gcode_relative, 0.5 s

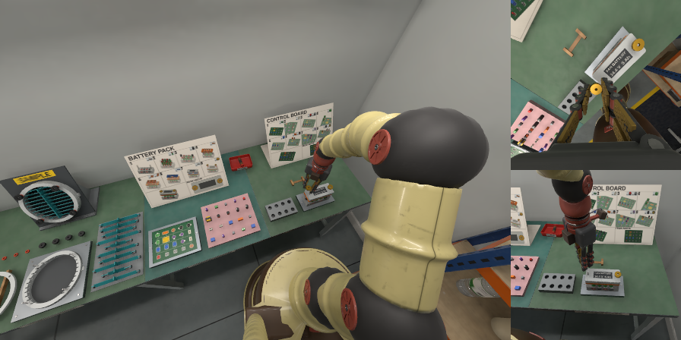R 457 -87 162, 0 0 -100, -51 -86 0, 23. Base. Camera 47 187 935, 56 -3 -83, -5 -100 0

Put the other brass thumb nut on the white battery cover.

G91 G1 X-7.6 Y-11.6 Z1.1 A0.0 B0.0 C0.0 S14.7
